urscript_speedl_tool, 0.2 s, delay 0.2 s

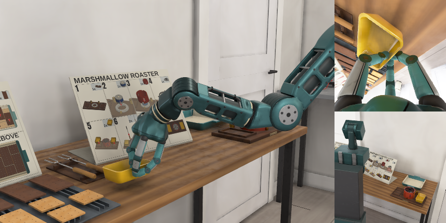R -80 357 986, -32 94 -14, 70 14 -71, 0, tips 0 -11 152, 5 3 151, -5 3 152. Base. Camera 408, 0 20 98, 100 0 0

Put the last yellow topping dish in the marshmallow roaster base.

speedl(in_tool([0.181, -0.063, -0.101, 0.20, 0.12, 0.56]), a=5)
rq_move(200)
set_thumb([0.000, 0.000, 0.000])
set_index([0.000, 0.000, 0.000])
set_middle([0.000, 0.000, 0.000])
set_base([0.000, 0.000, 0.00])
